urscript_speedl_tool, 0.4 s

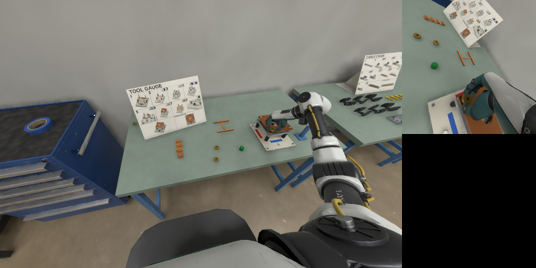R 395 539 510, 1 100 -1, -79 1 62, 20, tips 13 29 124, 24 64 126, 6 63 125, -10 40 63, -21 40 56. Base. Head -12 48. Camera 1502, 0 75 66, 100 0 0

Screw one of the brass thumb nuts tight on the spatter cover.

speedl(in_tool([0.003, 0.000, 0.000, 0.00, 0.01, 1.52]), a=5)
rq_move(241)
set_thumb([0.000, -0.002, 0.001])
set_index([0.000, -0.003, -0.001])
set_middle([0.000, 0.000, 0.000])
set_ring([0.000, 0.000, -0.006])
set_little([-0.001, 0.000, -0.006])
set_base([0.000, 0.000, 0.000])
set_head([0.00, 0.00])
